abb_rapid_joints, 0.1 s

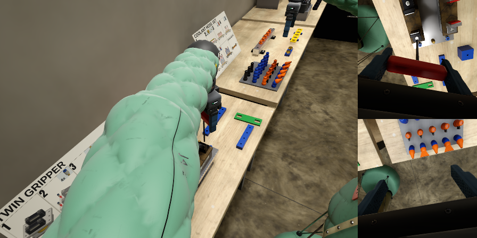R joints 27 99 1 107 -73 114 -161, 513 -671 318, 0 0 -100, 0 -100 0, 110. L joints 140 27 -117 114 -49 75 132, 601 7 282, 0 0 -100, 88 -47 0, 83. Torso joints 479. Base. Camera 376 408 738, 45 -56 -70, -83 -54 -11
T_ROB_R: MoveAbsJ [27.1,98.6,0.8,107.1,-73.4,113.9,-161.4], vmax, fine, tool0;
T_ROB_R: g_MoveTo 110.0;
T_ROB_L: MoveAbsJ [140.3,27.3,-117.2,114.0,-49.3,74.7,132.1], vmax, fine, tool0;
T_ROB_L: g_MoveTo 83.1;
Set_torso [479.4];
Set_base [0.0,0.0,0.0];

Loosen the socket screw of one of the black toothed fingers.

T_ROB_R: MoveAbsJ [27.5,98.4,0.4,107.2,-73.5,114.0,-161.4], vmax, fine, tool0;
T_ROB_L: MoveAbsJ [136.7,28.8,-112.6,113.7,-51.8,78.2,110.1], vmax, fine, tool0;
T_ROB_L: g_MoveTo 60.1;
Set_torso [480.5];
Set_base [-0.1,0.0,0.0];
